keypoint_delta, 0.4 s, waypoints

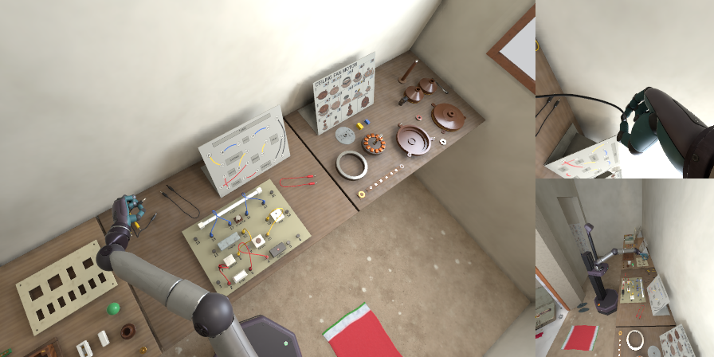R -356 1002 331, 48 60 64, -70 -18 69, 2, tips 17 34 106, 18 57 108, 7 45 63, -10 43 57, -22 42 52. Base. Camera 1323, 8 91 40, 100 -9 0

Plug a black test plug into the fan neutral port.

R502413495498500502506499497t501506497i501493496m500500500r500500500l501499501 B500500500
